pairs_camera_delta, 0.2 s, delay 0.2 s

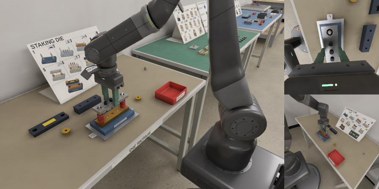R -122 23 758, 1 84 54, -77 -34 54, 44. Base. Camera 544, 0 -84 -54

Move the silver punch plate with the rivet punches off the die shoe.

position x=-13 y=-55 z=-55 rotation rx=+0.1 ry=-0.1 rz=+0.1 grip=-10 | base forward=+0 left=+0 turn_left=+0.0
